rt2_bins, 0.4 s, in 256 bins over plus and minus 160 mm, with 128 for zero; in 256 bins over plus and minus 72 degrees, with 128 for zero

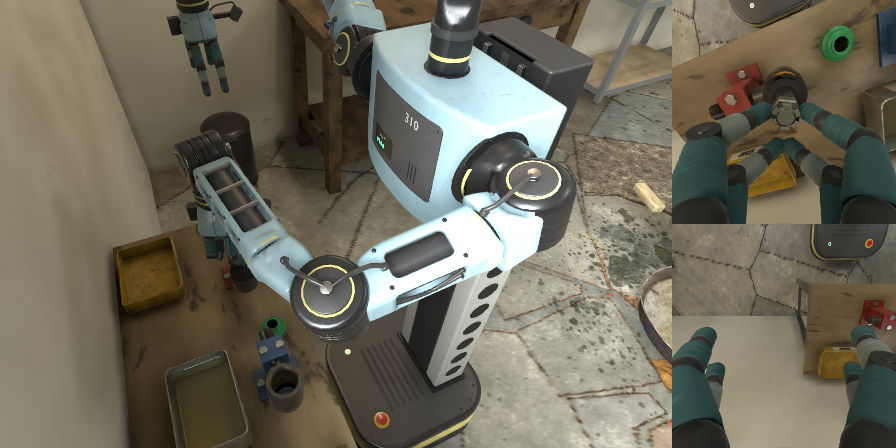R 352 -408 334, 0 0 -100, 0 100 0, 112, tips 19 -66 131, 19 66 131, -19 66 131, -19 -66 131. L 427 -65 155, 0 0 -100, 36 93 0, 21, tips 19 20 130, 19 -17 131, -19 -6 131, -19 6 131. Base. Camera 457 494 778, -28 -63 -72, -91 41 0

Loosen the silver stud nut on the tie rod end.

0 128 128 128 128 128 128 0 128 128 128 128 128 128 128 128 128 128 128 128 128 128 128 128 128 129 202 128 132 129 128 122 129 128 121 131 128 135 131 128 128 128
